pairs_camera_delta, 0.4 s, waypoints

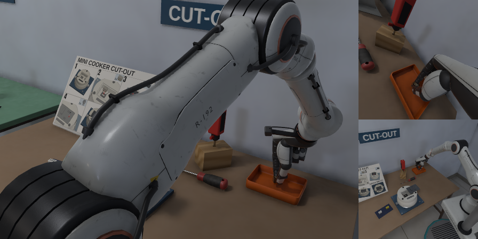R 306 174 1025, -5 92 39, 2 -39 92, 0, tips 22 51 176, 23 80 178, 9 64 89, -14 61 80, -31 59 73. Base. Camera 590, 5 -92 -39

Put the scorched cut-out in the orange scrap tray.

position x=-1 y=+11 z=+4 rotation rx=+0.1 ry=+0.0 rz=+0.2 thumb thumb_x=+2 thumb_y=+18 thumb_z=-6 index index_x=+3 index_y=-17 index_z=-6 middle middle_x=+0 middle_y=+0 middle_z=+0 ring ring_x=+0 ring_y=+0 ring_z=+0 little little_x=+1 little_y=+0 little_z=+0
